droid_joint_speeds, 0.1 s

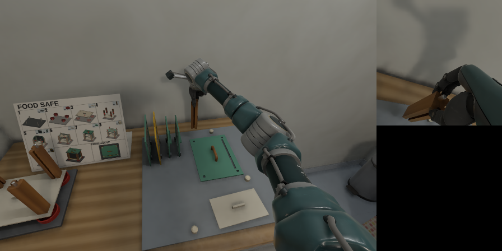R joints 71 36 -51 53 36 -73 43, 749 -367 216, 1 0 -100, 84 -54 1, 18, tips 15 31 124, 23 64 125, 5 64 124, -10 42 56, -22 42 51. Torso joints 789. Base. Head -25 40. Camera 132 -41 670, 69 -33 -65, -43 -90 0

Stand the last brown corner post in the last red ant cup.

[-0.19, 0.36, 0.11, 0.76, 0.23, -0.17, -0.15, 0.96, 0.000, 0.000, 0.000, 0.000, 0.000, 0.000, 0.000, 0.000, 0.000, 0.000, 0.000, 0.000, 0.000, 0.000, 0.000, 0.000, 0.000, 0.000, 0.00, 0.00, 0.00]
